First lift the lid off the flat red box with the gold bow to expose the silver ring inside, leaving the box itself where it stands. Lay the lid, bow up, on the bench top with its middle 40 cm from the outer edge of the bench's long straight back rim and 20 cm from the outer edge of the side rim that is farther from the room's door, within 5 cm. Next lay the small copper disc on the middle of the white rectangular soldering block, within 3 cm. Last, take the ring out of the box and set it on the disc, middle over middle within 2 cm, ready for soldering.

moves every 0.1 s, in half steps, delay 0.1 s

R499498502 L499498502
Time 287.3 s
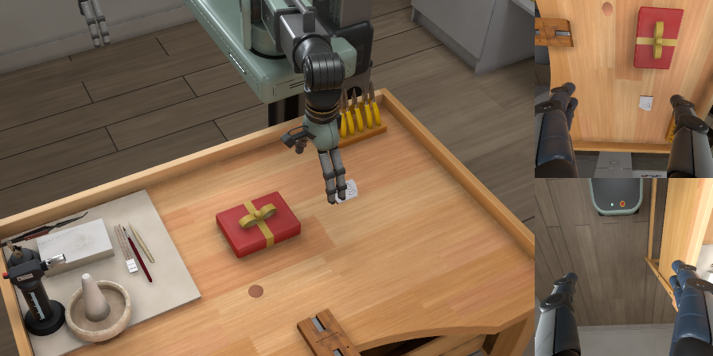C545 R393724602500600500547500411126t500425646i512574647m488574647e405673620 L524737492500600500453500588126t500575645i512426647m488426647e520683516

L491506504
L479518508
L458536514
L440554522
L423568526
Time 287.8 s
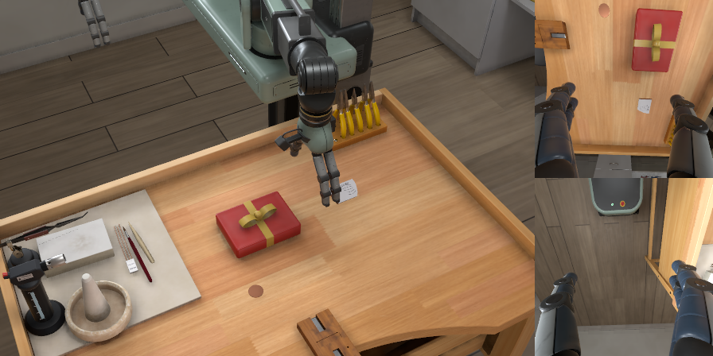C545 R393724602500600500547500411126t500425646i512574647m488574647e406673620 L519742493500600500453500588126t500575645i512426647m488426647e516687517

L414580529
L408584531
L407588532
L414586529
L425584527
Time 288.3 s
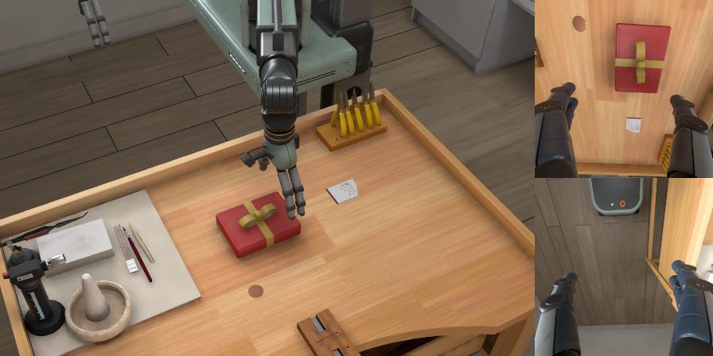C545 R393724602500600500547500411126t500425646i512574647m488574647e406673620 L502759499500600500453500588126t500575645i512426647m488426647e501702524

L440576522
L457568516
L473554509
L487540506
L493526503
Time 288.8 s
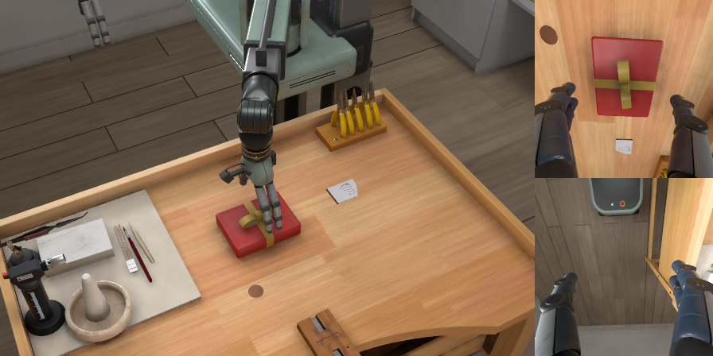C545 R393724602500600500547500411126t500425646i512574647m488574647e406673620 L493772502500600500453500588126t500575645i512426647m488426647e495712527

hold
hold
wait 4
L499496502
L499494502
hold
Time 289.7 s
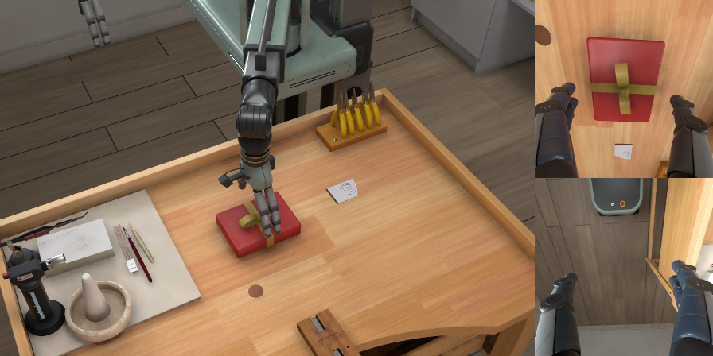C545 R393724602500600500547500411126t500425646i512574647m488574647e406673620 L493774502500600500453500588126t500575645i512426647m488426647e495714527

hold
hold
L499500502
L499512502
L500528500
L500544500
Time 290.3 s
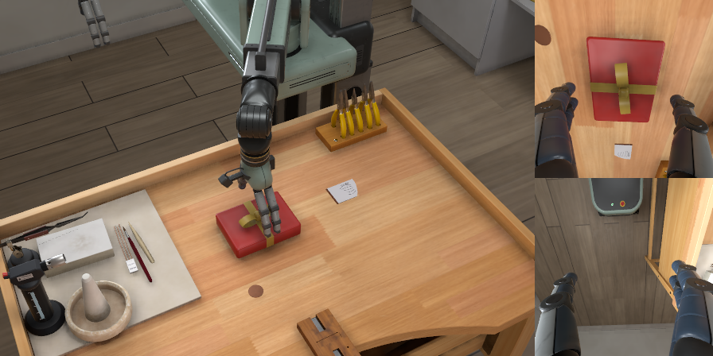C545 R393724602500600500547500411126t500425646i512574647m488574647e406673620 L493775502500600500453500588126t500575645i512426647m488426647e495715527

L502554501
L501554503
L499548502
L499536502
L499526502
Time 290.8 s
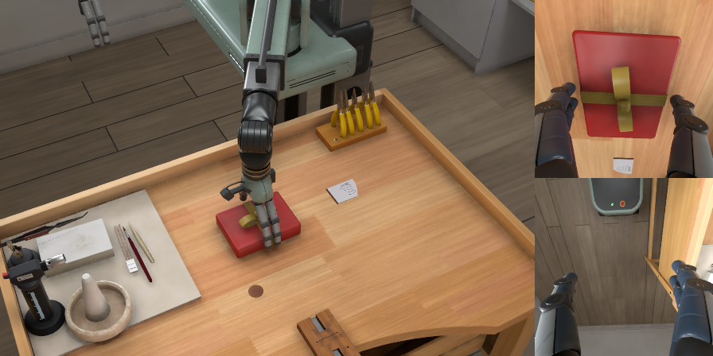C545 R393724602500600500547500411126t500425646i512574647m488574647e406673620 L493786502500600500453500588126t500575645i512426647m488426647e495723527

L499514502
hold
hold
Lt500495500i500506500m500506500
Lt500488500i500512500m500512500
Lt500488500i500512500m500512500
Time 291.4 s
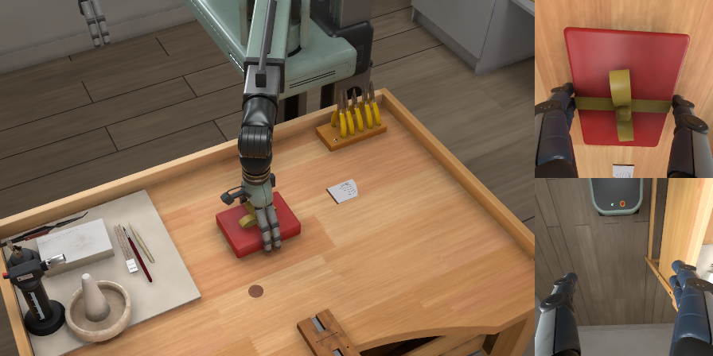C545 R393724602500600500547500411126t500425646i512574647m488574647e406673620 L493788502500600500453500588125t500572646i512430647m488430647e495725527

Lt500499500i500501500m500501500
Lt500497502i500501501m500501501
Lt500492503i500504502m500504502
hold
Lt500490502i500508502m500508502
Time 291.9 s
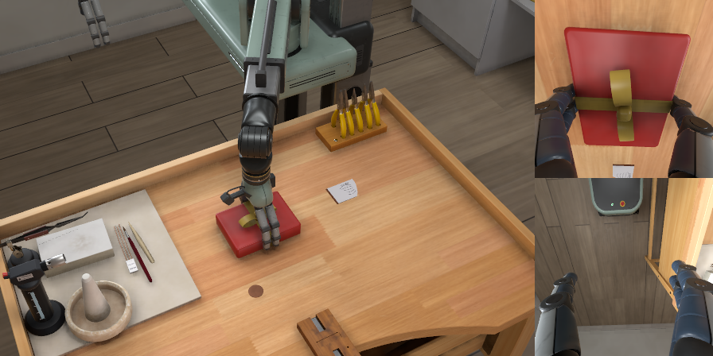C545 R393724602500600500547500411126t500425646i512574647m488574647e406673620 L493788502500600500453500588116t500567646i512434647m488434647e495725527

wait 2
L500486500
L500470500
L500446500
L506428501
L533426504
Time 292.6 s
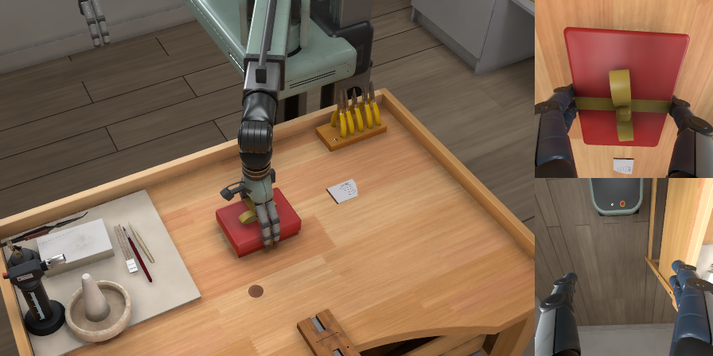C545 R393724602500600500547500411126t500425646i512574647m488574647e406673620 L493781502500600500453500588116t500566646i512434647m488434647e495720527

L567434506
L602458509
L623480510
L636496511
L641504511
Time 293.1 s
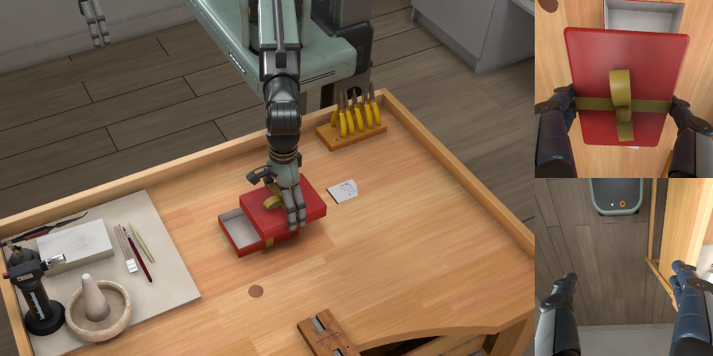C545 R393724602500600500547500411126t500425646i512574647m488574647e405673620 L512773503499600500453500588116t500566646i512434647m488434647e510713528

L643506512
L643506512
L643504512
L644504511
L644504511
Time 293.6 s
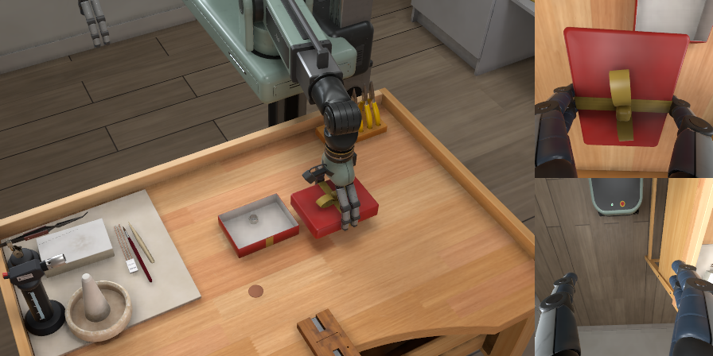C545 R393724602500600500547500411126t500425646i512574647m488574647e405673620 L541775506499600500453500588116t500566646i512434647m488434647e534715530

L641506511
L641506511
L638510512
L627524510
L607540509
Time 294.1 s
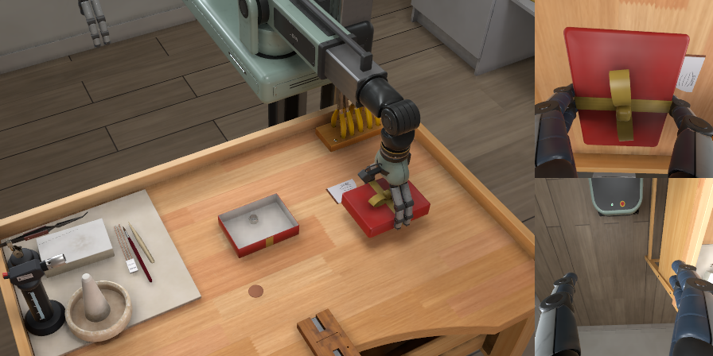C545 R393724602500600500547500411126t500425646i512574647m488574647e405673620 L569777508499600500453500588116t500566646i512434647m488434647e557716530

L573554507
R497500501 L542558505
L518552504
L506538501
hold
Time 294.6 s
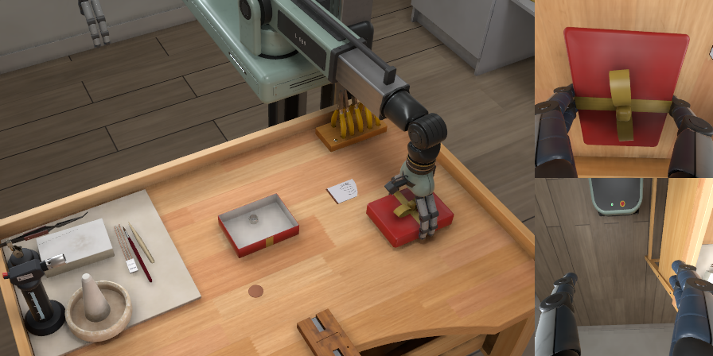C545 R393724602500600500547500411126t500425646i512574647m488574647e405673620 L579788509500600500453500588116t500566646i512434647m488434647e565725530

L497508501
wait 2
Lt500492502
Lt500495502i500506502m500506502
Lt500500501i500501501m500501501
Lt500504500i500498501m500498501
Lt500507499i500497500m500497500
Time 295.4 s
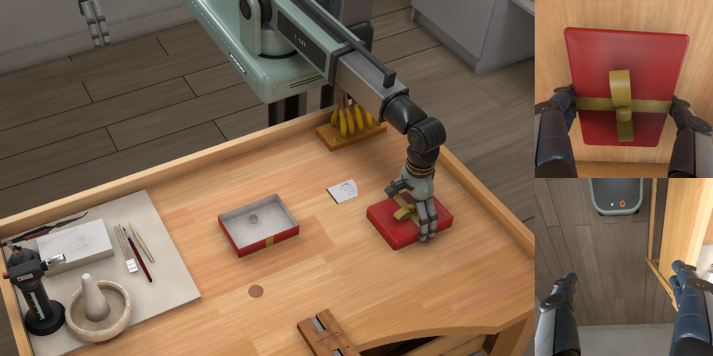C545 R393724602500600500547500411126t500425646i512574647m488574647e405673620 L579789509500600500453500588119t500569646i512432647m488432647e565726530

Li500497500m500497500
Lt500504499i500495499m500495499
hold
hold
L499472502
L499444502t500495501i500506500m500506500
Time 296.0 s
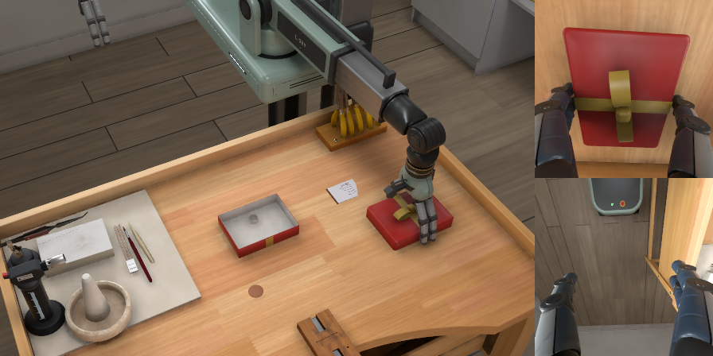C545 R393724602500600500547500411126t500425646i512574647m488574647e405673620 L579789509500600500453500588126t500575645i512427647m488427647e565726530

L494408499t500487500i500512500m500512500
L484388492500502500500i500512500m500512500
L450400474t500490500i500511500m500511500
L415426455500504500500t500493500i500511500m500511500
L387462440t500494500i500511500m500511500
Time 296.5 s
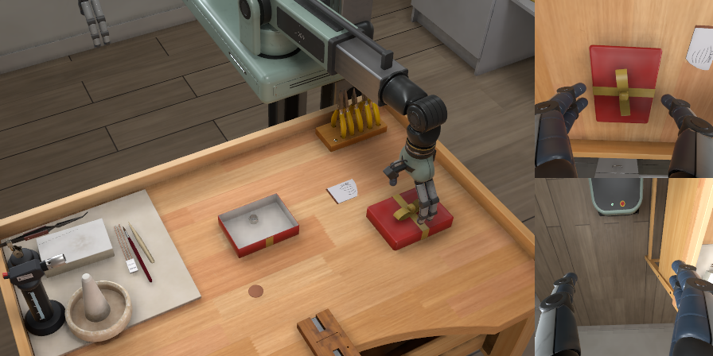C545 R393724602500600500547500411126t500425646i512574647m488574647e405673620 L573771506500600500454500589099t500560646i512444647m488444647e560711527

L373486431500504500500t500494500i500511500m500511500
L368500428500504500500t500494499i500511496m500511496
L366504427500504500500t500492500i500511492m500511492
L365506426500504500500t500492500i500513485m500513485
L364506428499504502500t500491497i500512487m500512487
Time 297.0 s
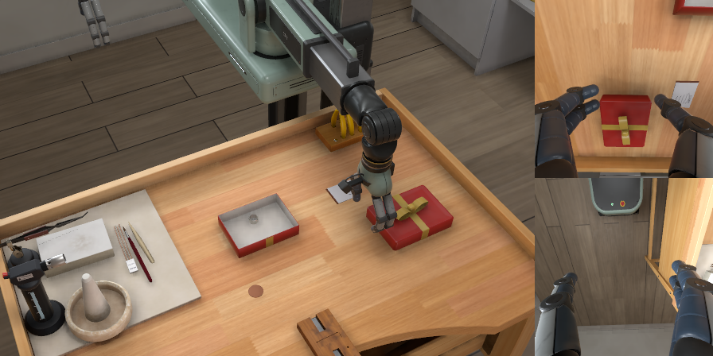C545 R393724602500600500547500411126t500425646i512574647m488574647e406673620 L548770491501600500457500590069t500549646i512463639m488463639e539711514

L364506428499506502500t500491494i500511492m500511492
L364506428t500491490i500503497m500503497
L366506427500504500500t500487486i500504499m500504499
L365506426500504500500t500489490
L366508427499504502500t500492494
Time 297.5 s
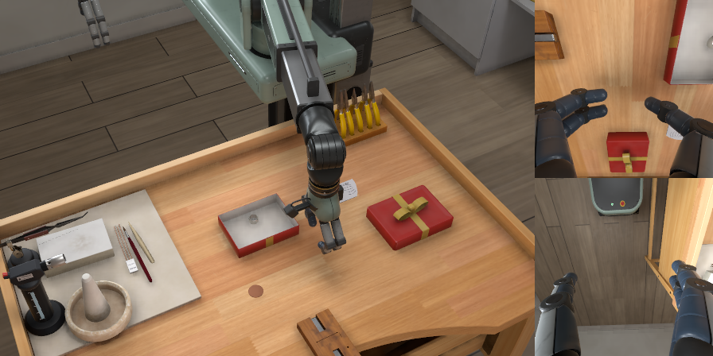C545 R393724602500600500547500411126t500425646i512574647m488574647e405673620 L521772476501600501460500591041t500531631i512473630m488473630e518712500

L365510429499506502500t500498501
L372516433t500500504i500505499m500505499
L383524438t500501499i500501500m500501500
L410538452t500497498
L437550468497502501500
